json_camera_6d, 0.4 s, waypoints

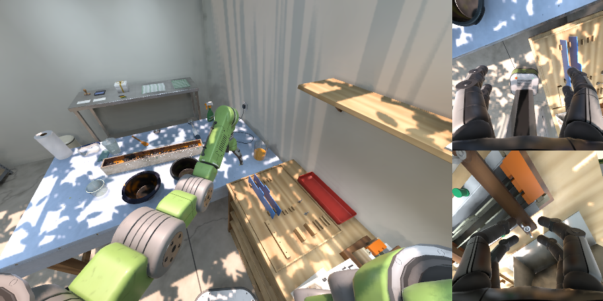R 666 552 424, 1 73 68, -21 67 -71, 34, tips 19 -25 147, 18 25 146, -18 25 147, -18 -25 147. L 2 51 762, 0 73 68, 100 -4 4, 126, tips 18 74 147, 18 -74 147, -18 -74 147, -18 74 147. Base. Camera 850, 0 -73 -68
{"right": {"position": [0.666, 0.552, 0.424], "rotation": [0.977, 0.139, -0.164, -0.215, 0.668, -0.712], "gripper": 0.034, "thumb": [0.019, -0.025, 0.147], "index": [0.018, 0.025, 0.146], "middle": [-0.018, 0.025, 0.147], "ring": [-0.018, -0.025, 0.147]}, "left": {"position": [0.002, 0.051, 0.762], "rotation": [-0.056, -0.682, 0.729, 0.998, -0.039, 0.041], "gripper": 0.126, "thumb": [0.018, 0.074, 0.147], "index": [0.018, -0.074, 0.147], "middle": [-0.018, -0.074, 0.147], "ring": [-0.018, 0.074, 0.147]}, "base": [0.000, 0.000, 0.000]}

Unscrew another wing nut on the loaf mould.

{"right": {"position": [0.666, 0.553, 0.425], "rotation": [0.422, 0.614, -0.667, -0.907, 0.289, -0.308], "gripper": 0.033, "thumb": [0.019, -0.025, 0.147], "index": [0.018, 0.025, 0.146], "middle": [-0.018, 0.025, 0.147], "ring": [-0.018, -0.025, 0.147]}, "left": {"position": [0.002, 0.051, 0.762], "rotation": [-0.056, -0.683, 0.729, 0.998, -0.039, 0.040], "gripper": 0.126, "thumb": [0.018, 0.074, 0.147], "index": [0.018, -0.074, 0.147], "middle": [-0.018, -0.074, 0.147], "ring": [-0.018, 0.074, 0.147]}, "base": [0.000, 0.000, 0.000]}
